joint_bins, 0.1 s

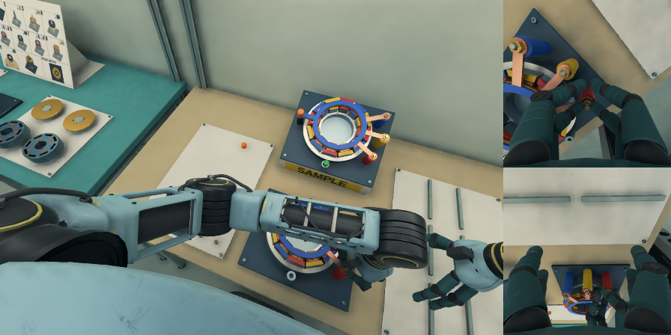R joints 81 86 -106 123 -92 60 36, 351 -291 987, 0 26 -97, -100 1 0, 112, tips 19 -66 132, 19 66 131, -19 66 131, -19 -66 131. L joints 42 -9 -78 88 37 -99 131, 308 -150 968, 6 -6 -100, -71 -71 0, 1, tips 19 10 130, 19 -7 129, -19 -12 130, -19 13 130. Torso joints 843. Base. Camera 119 23 1531, 51 21 -83, 38 -93 0

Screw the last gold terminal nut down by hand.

128 128 128 128 128 128 128 255 128 128 128 128 128 128 128 128 128 128 128 128 130 128 126 128 132 130 115 2 128 128 128 128 128 128 128 128 128 128 128 128 128 128 128 128
